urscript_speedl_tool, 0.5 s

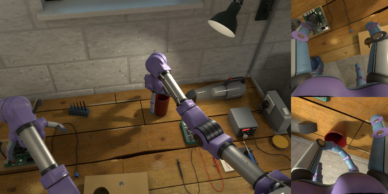R 78 1104 1040, 9 97 23, -95 1 33, 0, tips 0 -8 163, 122 0 174, 0 8 163, -122 0 175. L -424 955 619, -4 98 18, 83 -7 55, 195, tips 0 110 179, 110 0 179, 0 -110 179, -110 0 179. Camera 2154, 0 74 67, 100 -1 0

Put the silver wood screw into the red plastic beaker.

speedl(in_tool([-0.021, -0.026, 0.062, -0.01, 0.00, -0.02]), a=5) # right
rq_move(255) # right
set_thumb([0.000, -0.004, 0.002]) # right
set_index([0.016, 0.000, -0.009]) # right
set_middle([0.000, 0.002, 0.002]) # right
set_ring([-0.017, 0.000, -0.010]) # right
speedl(in_tool([0.000, 0.000, 0.000, 0.00, 0.00, 0.00]), a=5) # left
rq_move(0) # left
set_thumb([0.000, 0.000, 0.000]) # left
set_index([0.000, 0.000, 0.000]) # left
set_middle([0.000, 0.000, 0.000]) # left
set_ring([0.000, 0.000, 0.000]) # left
